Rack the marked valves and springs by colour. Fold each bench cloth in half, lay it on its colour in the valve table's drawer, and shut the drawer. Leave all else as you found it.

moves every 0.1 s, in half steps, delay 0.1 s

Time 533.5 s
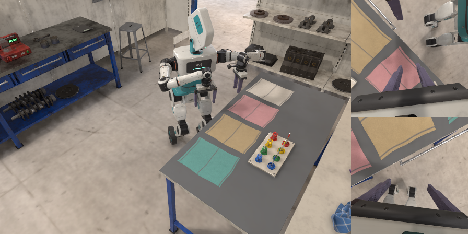C543 R548785599500600500403500475128e476742607 L608768617501600500476500597048e655726672

B451500500
B459500500
B467500500
B476500500
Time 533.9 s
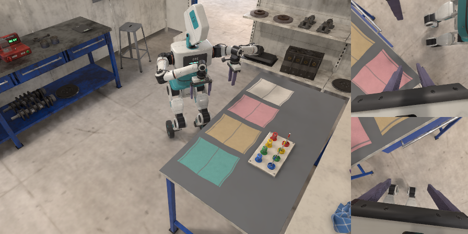C543 R543785618500600500403500475128e472742622 L603768636501600500476500597048e651726687

B487500500
hold
hold
hold
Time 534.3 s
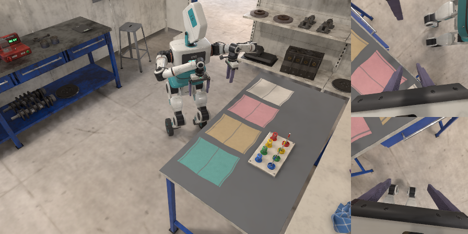C543 R541785624500600500403500475128e471742628 L602768642501600500476500597048e649726694

hold
hold
hold
R498504490498504496500
R495508481499508492488e473498501
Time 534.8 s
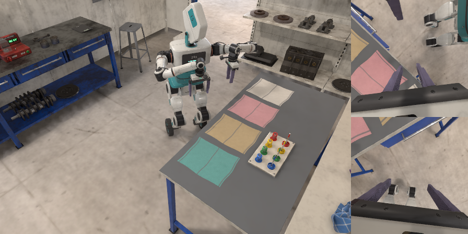C543 R542785624500600500403500475128e470742628 L602768642501600500476500597048e649726694

R491516464497514487500e452486504
R488522451495518481478e444496505
R486526442494522476500
R483532436495524475490
